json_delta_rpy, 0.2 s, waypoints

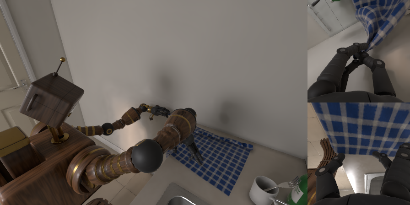R 426 -501 950, -14 -1 -99, 0 -100 1, 70, tips 0 -45 145, 23 99 132, 0 43 146, -23 103 129. L 739 -222 952, 13 -99 0, 50 7 -86, 0, tips 0 -2 141, 23 13 140, 0 -14 150, -23 12 140. Camera -137 -731 1569, 72 53 -45, 59 -81 -2

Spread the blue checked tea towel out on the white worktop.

{"right": {"position": {"x": 0.0, "y": -0.1, "z": -0.1}, "grip": 0.55, "index": {"index_x": 0.0, "index_y": 4.2, "index_z": -4.2}, "middle": {"middle_x": 0.0, "middle_y": -0.4, "middle_z": 0.0}, "ring": {"ring_x": 0.0, "ring_y": -0.4, "ring_z": -0.5}}, "left": {"position": {"x": 0.1, "y": 0.2, "z": 0.1}, "thumb": {"thumb_x": 0.0, "thumb_y": -15.9, "thumb_z": -11.2}, "index": {"index_x": 0.0, "index_y": 0.1, "index_z": 0.0}, "middle": {"middle_x": 0.0, "middle_y": 24.2, "middle_z": -10.6}, "ring": {"ring_x": 0.0, "ring_y": 0.3, "ring_z": -0.2}}}
